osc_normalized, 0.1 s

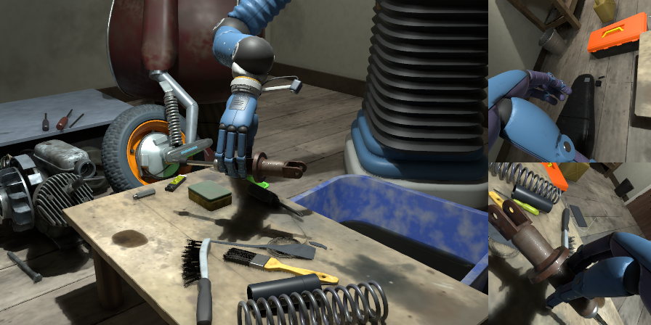R 755 -517 369, 1 0 -100, 97 -25 1, 24, tips 15 23 147, 22 62 144, 6 62 143, -11 66 138. L 875 -15 654, 0 0 -100, -100 0 0, 116, tips 15 27 139, 23 -111 142, 6 -111 142, -11 -112 137. Camera 1708 -417 770, -92 -10 -38, -10 99 -1

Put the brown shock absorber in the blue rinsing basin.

[-0.064, 0.136, 0.009, 0.000, 0.000, 0.000, 0.84, 0.000, 0.000, 0.000, 0.000, 0.000, 0.000, 0.000, 0.000, 0.000, 0.000, 0.000, 0.000, 0.000, -0.001, 0.000, 0.000, 0.000, 0.000, -1.00, 0.000, 0.000, 0.000, 0.000, 0.000, 0.000, 0.000, 0.000, 0.000, 0.000, 0.000, 0.000]
